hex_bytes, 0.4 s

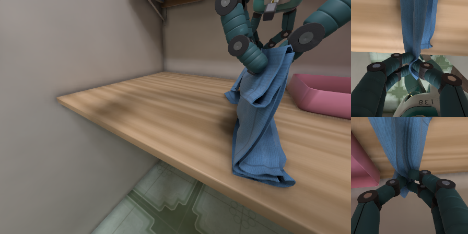R 250 -3 405, 28 83 49, -84 -4 54, 0, tips 0 -13 146, 12 5 146, -12 3 147. L 80 6 123, 0 100 0, 84 0 -54, 0, tips 0 12 145, 12 -2 147, -12 -2 145. Base. Head -3 30. Camera 949, 0 50 87, 100 0 0

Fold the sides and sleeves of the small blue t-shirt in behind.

7C97A47AD7F77B7802FFF8008008008008008008008008007FA85B7A2800800800FFF800800800800800800800800800800800800800800
